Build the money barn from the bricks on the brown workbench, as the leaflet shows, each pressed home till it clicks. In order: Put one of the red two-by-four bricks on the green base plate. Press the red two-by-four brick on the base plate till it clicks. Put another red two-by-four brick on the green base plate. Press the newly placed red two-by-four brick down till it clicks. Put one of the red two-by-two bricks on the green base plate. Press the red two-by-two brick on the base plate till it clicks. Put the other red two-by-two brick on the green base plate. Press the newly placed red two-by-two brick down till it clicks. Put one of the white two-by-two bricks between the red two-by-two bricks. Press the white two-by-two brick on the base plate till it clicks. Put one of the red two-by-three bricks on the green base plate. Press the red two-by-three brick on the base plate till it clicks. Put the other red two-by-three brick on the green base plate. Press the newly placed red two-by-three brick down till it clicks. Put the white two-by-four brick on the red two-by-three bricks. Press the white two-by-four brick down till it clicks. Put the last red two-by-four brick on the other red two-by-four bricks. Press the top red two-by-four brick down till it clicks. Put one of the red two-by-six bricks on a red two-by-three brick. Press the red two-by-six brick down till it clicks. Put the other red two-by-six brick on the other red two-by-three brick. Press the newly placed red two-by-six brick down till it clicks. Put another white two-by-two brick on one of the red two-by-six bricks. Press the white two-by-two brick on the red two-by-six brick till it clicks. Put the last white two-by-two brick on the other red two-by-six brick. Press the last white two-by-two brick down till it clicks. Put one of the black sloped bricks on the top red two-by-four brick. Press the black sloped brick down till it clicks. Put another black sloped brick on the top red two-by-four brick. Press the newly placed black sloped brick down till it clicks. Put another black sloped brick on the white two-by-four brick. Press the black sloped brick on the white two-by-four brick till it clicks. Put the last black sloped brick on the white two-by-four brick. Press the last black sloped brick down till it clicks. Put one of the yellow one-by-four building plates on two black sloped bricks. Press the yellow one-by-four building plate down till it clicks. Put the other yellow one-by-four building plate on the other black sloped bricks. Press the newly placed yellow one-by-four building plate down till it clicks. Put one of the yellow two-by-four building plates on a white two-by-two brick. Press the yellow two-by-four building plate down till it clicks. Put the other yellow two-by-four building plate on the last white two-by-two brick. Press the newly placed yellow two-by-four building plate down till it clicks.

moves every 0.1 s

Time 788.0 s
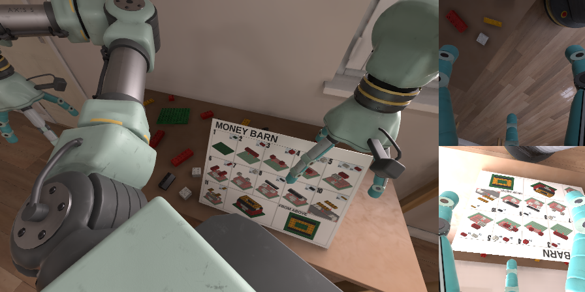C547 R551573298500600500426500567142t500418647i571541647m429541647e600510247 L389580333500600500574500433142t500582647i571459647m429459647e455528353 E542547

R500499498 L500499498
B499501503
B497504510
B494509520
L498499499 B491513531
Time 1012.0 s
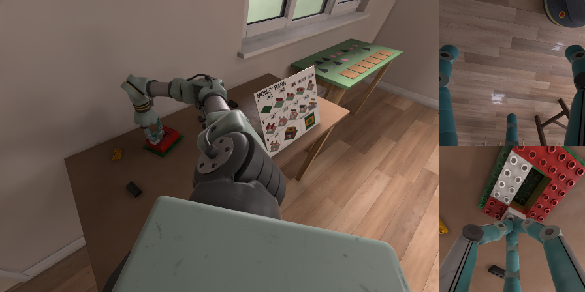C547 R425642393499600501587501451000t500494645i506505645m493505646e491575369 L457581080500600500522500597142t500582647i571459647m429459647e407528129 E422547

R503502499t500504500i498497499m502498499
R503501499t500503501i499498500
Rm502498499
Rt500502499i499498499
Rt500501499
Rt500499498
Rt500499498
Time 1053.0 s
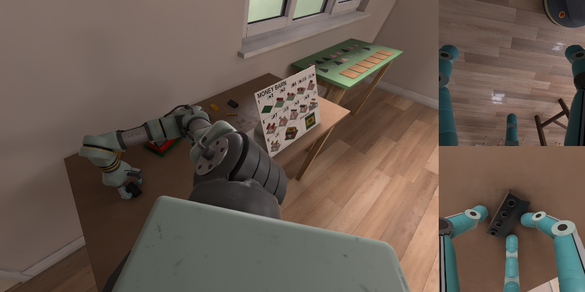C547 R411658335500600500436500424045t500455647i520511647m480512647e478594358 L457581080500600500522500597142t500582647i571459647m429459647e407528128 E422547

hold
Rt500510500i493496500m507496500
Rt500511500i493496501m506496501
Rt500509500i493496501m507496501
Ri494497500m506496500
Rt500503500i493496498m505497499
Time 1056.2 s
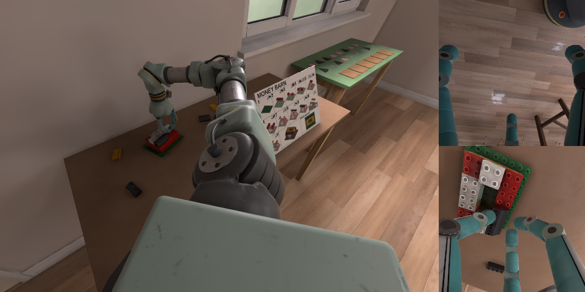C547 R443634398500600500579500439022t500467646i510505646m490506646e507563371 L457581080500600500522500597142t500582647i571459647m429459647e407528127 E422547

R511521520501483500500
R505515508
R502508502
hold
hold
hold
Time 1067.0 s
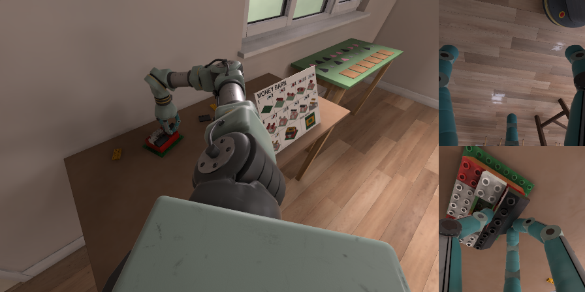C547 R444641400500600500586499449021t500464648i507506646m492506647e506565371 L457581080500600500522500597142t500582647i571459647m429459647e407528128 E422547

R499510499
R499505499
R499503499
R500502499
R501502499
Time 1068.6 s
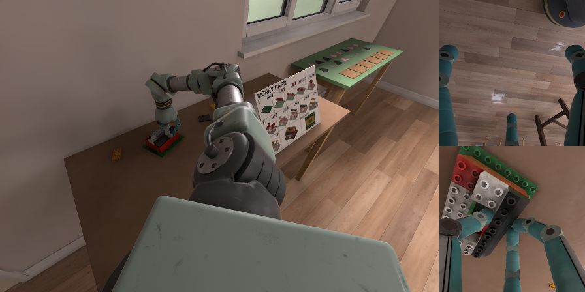C547 R444645400500600500586499448021t500465648i507506646m492506647e505567371 L457581080500600500522500597142t500582647i571459647m429459647e407528128 E422547

R501506500
R501509500
R501511499
R501510500500500500500t500503497i506499501m496500499
R501508500t500504496i509499502m493500500
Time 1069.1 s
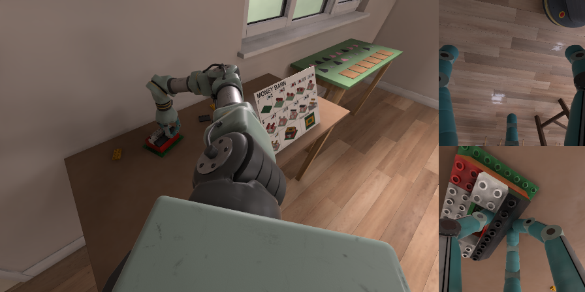C547 R443647401500600500586500448021t500464647i507506645m492506646e504568372 L457581080500600500522500597142t500582647i571459647m429459647e407528128 E422547

R501502500t500505495i512499503m491500500
R501497500t500507497i514498504m490500502
R501495500t500509499i515497505m491498503
Rt500511500i512495503m496497502
hold
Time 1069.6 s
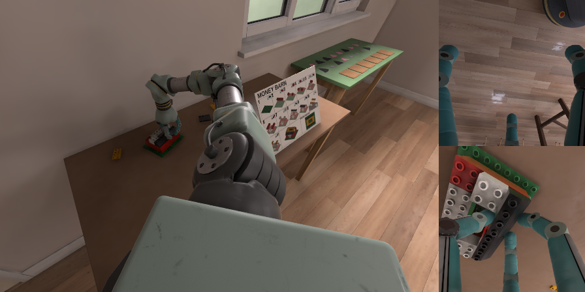C547 R444646400500600500586500448032t500466646i517508649m484507648e505567371 L457581080500600500522500597142t500582647i571459647m429459647e407528127 E422547

hold
Rt500501500m509498498
Rm512497497
Rt500485500i504508499m503504498
Rt500484499i501513499m495506499
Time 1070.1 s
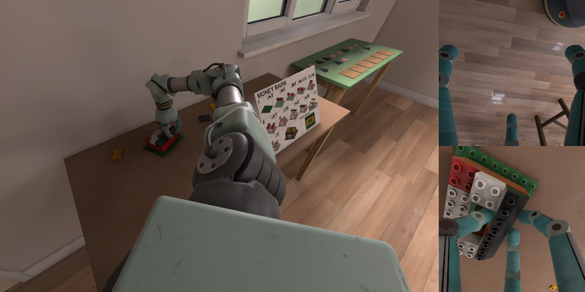C547 R443646400500600500586500448035t500459647i521509649m491508646e505567371 L457581080500600500522500597142t500582647i571459647m429459647e407528128 E422547

Rt500484498i500514498m493504499
Rt500496499i497502497m491502500
Rt500504500i498495498m495500501
Rt500506501i498493499
Ri499495500m499499501
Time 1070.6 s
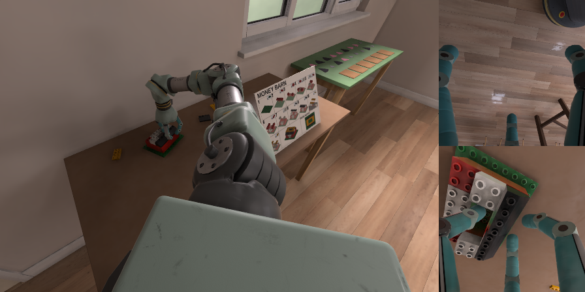C547 R444646400500600500586500448045t500453647i519512646m482511647e505567371 L457581080500600500522500597142t500582647i571459647m429459647e407528128 E422547

Rt500502500m500499500
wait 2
R501492499
R501485500
R499480503
R497481506
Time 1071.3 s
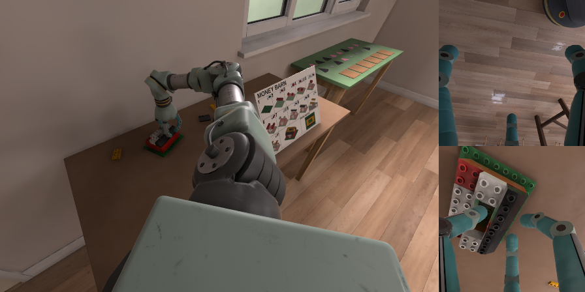C547 R443642401500600500586500448043t500455646i518511647m482511647e505566371 L457581080500600500522500597142t500582647i571459647m429459647e407528128 E422547

R494485512
R491490516
R493494514
R496497508
hold
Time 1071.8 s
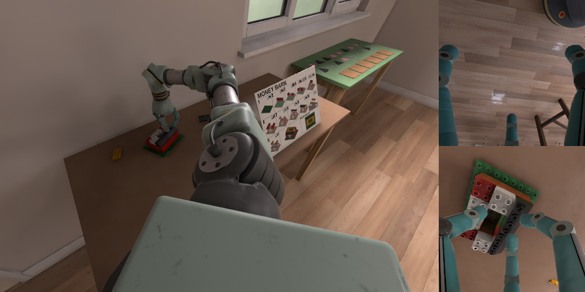C547 R441639406500600499586500448043t500455646i518511647m482511647e501567371 L457581080500600500522500597142t500582647i571459647m429459647e407528127 E422547

hold
hold
Rt500514501i494496501m507496501
Rt500508504
Rt500508503i493496500m507496500
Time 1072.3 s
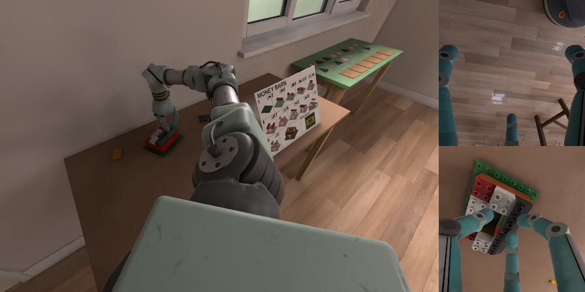C547 R441639406500600500586500448030t500464649i514508648m487508648e500567371 L457581080500600500522500597142t500582647i571459647m429459647e407528127 E422547

Rt500510502i491495498m509495498
Rt500513500i492496498
Rt500514499
Rt500515498
Rt500516497i498499499
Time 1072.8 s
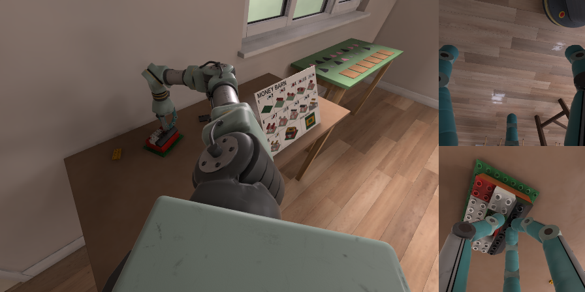C547 R441639406500600500586500448007t500482649i507504646m493504646e500567371 L457581080500600500522500597142t500582647i571459647m429459647e407528127 E422547

Rt500514497
hold
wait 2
R501503501
R501507502
R502514501
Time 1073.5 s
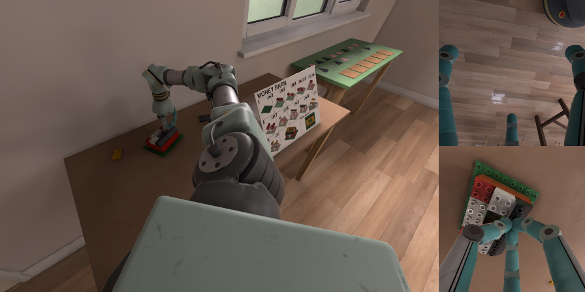C547 R441640407500600500586500448000t500492647i507504646m493504646e500567371 L457581080500600500522500597142t500582647i571459647m429459647e407528128 E422547

R503518499
R503520498i498499499m503499499
R504522498i497500500m504500499
R503521498i495502500m505502499
R502519499i494505501m506505500
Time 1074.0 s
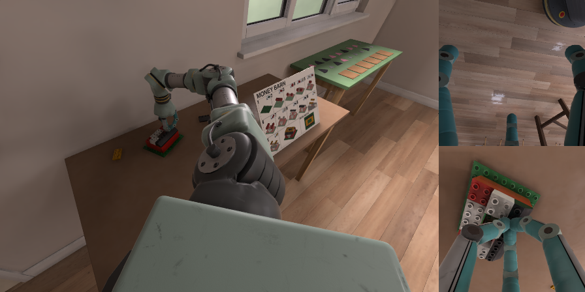C547 R441642408499600501585502448000t500490647i506500644m494501644e499569372 L457582081500600500522500597142t500582647i571459647m429459647e406529129 E422547

R500510500i492506501m506508501
R499501500t500507496i490507500m507509501
R499500499t500504498i489507500m504506502
Ri491508500m502503500
R502501497t500502499i497501499m501499499
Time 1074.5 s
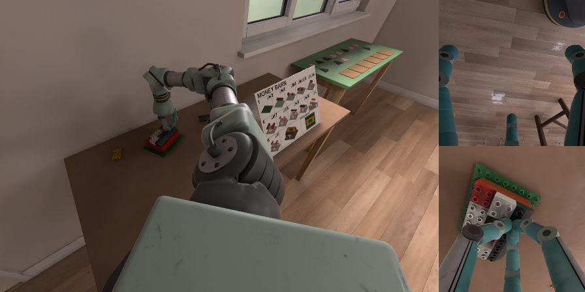C547 R441641407500600500586501448000t500492646i504505646m493505647e500568370 L457581080500600500522500597142t500582647i571459647m429459647e407528128 E422547

Ri500499499
R502502497i501498499
Rm502499499
R501497498t500492500i509504501m493505501
R501488499t500483500i516509501m485509501
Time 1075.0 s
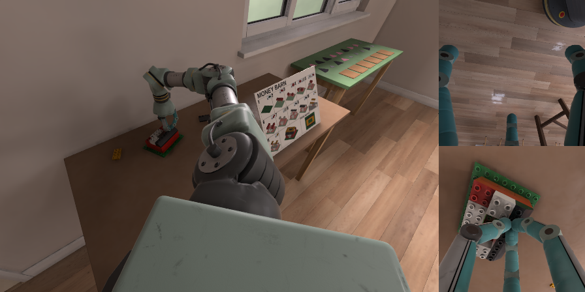C547 R441641407500600500586500448006t500488646i509505646m491505646e500568371 L457581080500600500522500597142t500582647i571459647m429459647e407528128 E422547

R501479499t500480500i522513501m476514501
R501472500t500477500i525514500m474515500
R501476499t500477500i521512500m479512500
R501484499t500484500
Rm495503500
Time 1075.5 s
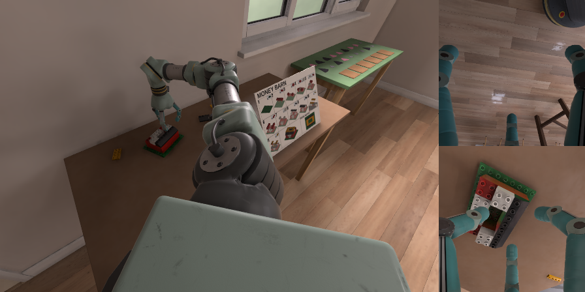C547 R441633407500600500586500448072t500456647i538522647m462522647e501565371 L457581080500600500522500597142t500582647i571459647m429459647e407528128 E422547

hold
hold
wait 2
B497498503
B492494508
B485490515
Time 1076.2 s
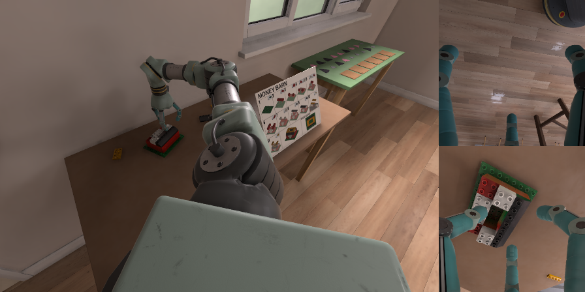C547 R441633407500600500586500448074t500455647i539523647m461522647e502565371 L457581080501600500522500597142t500582647i571459647m429459647e408528128 E422547

B478485522
B471481528
B465476534
B460472539
B456468545
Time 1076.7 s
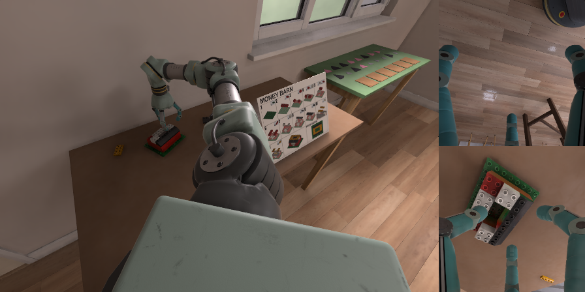C547 R441633407500600500586500448074t500455647i539523647m461522647e502565372 L458581080500600500522500598142t500582647i571459647m429459647e408528128 E422547

B451465549
B447462554
B444459557
B441457560
B439456562
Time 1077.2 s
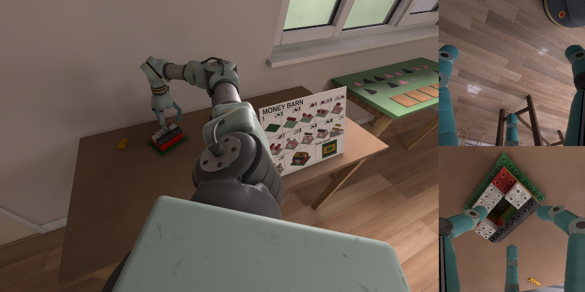C547 R441633407500600500586500448074t500455647i539523647m461522647e502565372 L457581080500600500522500597142t500582647i571459647m429459647e408528128 E422547

B437454564
B436453565
B436453565
B437454564
B438454563
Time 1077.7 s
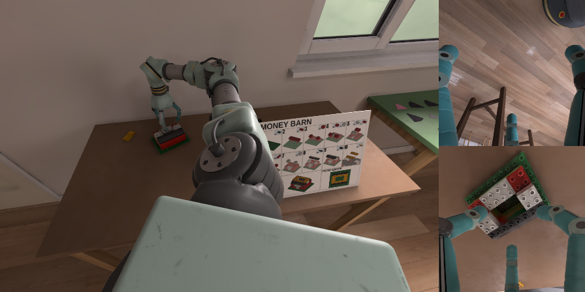C547 R441633407500600500586500448074t500455647i539523647m461522647e500565371 L457581080500600500522500597142t500582647i571459647m429459647e407528128 E422547

B439455562
B442457559
B445460556
B449463552
B453467548
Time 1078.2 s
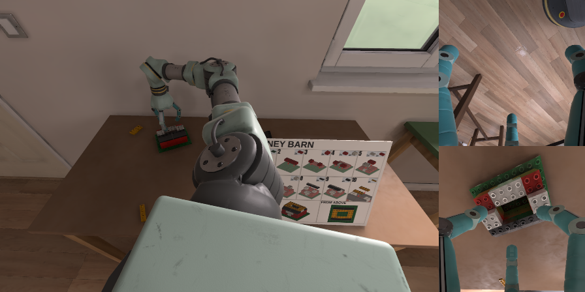C547 R440633407500600500586500448074t500455647i539523647m461522647e500565371 L457581080500600500522500597142t500582647i571459647m429459647e406528128 E422547

B457470543
B462474537
B468478532
B475482526
B481487520
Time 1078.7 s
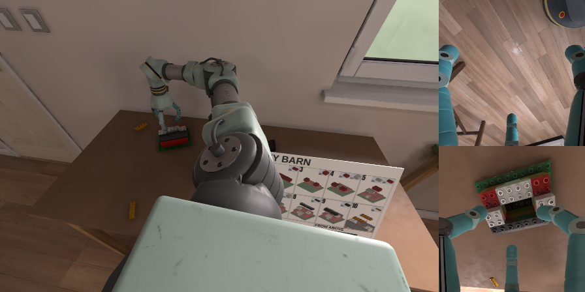C547 R440633407500600500586500448074t500455647i539523647m461522647e499565371 L456580080500600500522500598142t500582647i571459647m429459647e406528128 E422547

B487491512
B493496506
hold
hold
hold
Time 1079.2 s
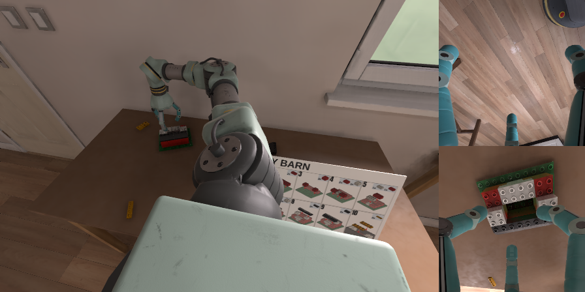C547 R440633407500600500586500448074t500455647i539523647m461522647e500565371 L457581080500600500522500597142t500582647i571459647m429459647e407528128 E422547

hold
hold
R511489498500505500500t500507500i494497500m506497500
R522481497500512500500t500512500i490494500m511494500
R542475495500525500500t500512500i490494500
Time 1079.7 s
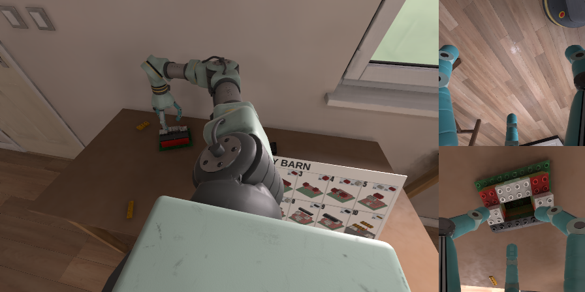C547 R443631406500600500583500445064t500461647i535520647m466520647e504563371 L457581080500600500522500598142t500582647i571459647m429459647e407528127 E422547

R560477493500535500500t500504499i495497499m505497499
R574481491500544500500t500511497i485491495m515491495
R581486490500548500500t500503499i497498499m504498499
R583490490499550500500t500508498i491495497m509494497e564455483
R583494490499551501500t500496502i505503503m494503503e560461479
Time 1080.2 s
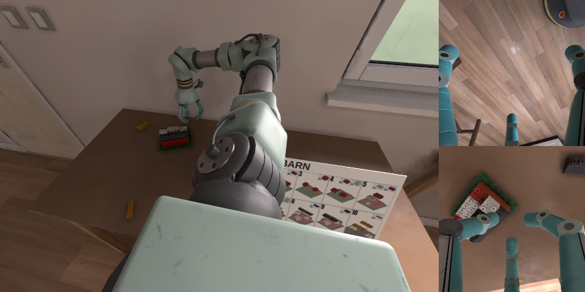C547 R471624403500600501538500408038t500472645i523513644m478513645e530547368 L457581080500600500522500598142t500582647i571459647m429459647e407528127 E422547

R582497490499551501500m494503502e558469475
R583499490500551500500e557474471
R583502489499550500500
R583503489499550500500m499501500
R582506490499550500500
